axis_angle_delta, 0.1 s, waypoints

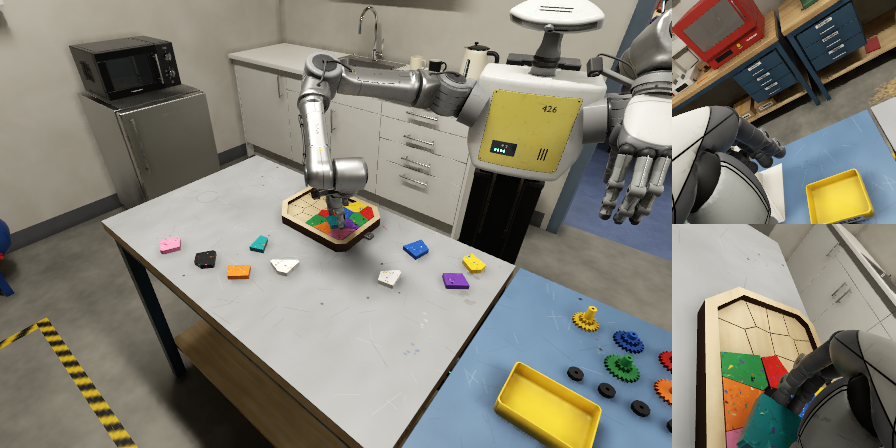R 459 -431 933, -7 3 -100, -78 -63 3, 45, tips 13 19 134, 25 80 135, 7 81 136, -11 46 60. L 616 117 1239, 0 0 -100, -100 0 0, 104, tips 9 10 133, 25 -112 135, 7 -113 135, -11 -113 131. Base. Camera 1261 -58 1543, -74 -34 -58, -42 91 0

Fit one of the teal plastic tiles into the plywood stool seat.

right position: -6.8 -2.1 0.0; rotation: -0.05 0.13 -0.99 21.2; gripper: 3.0; thumb: 0.1 1.5 -0.2; index: -0.1 -0.6 -0.1; middle: 0.0 -0.7 -0.2; ring: 0.0 0.0 0.0
left position: 0.0 0.0 0.0; rotation: -0.09 -1.00 0.04 0.1
base: 0.0 0.1 0.0
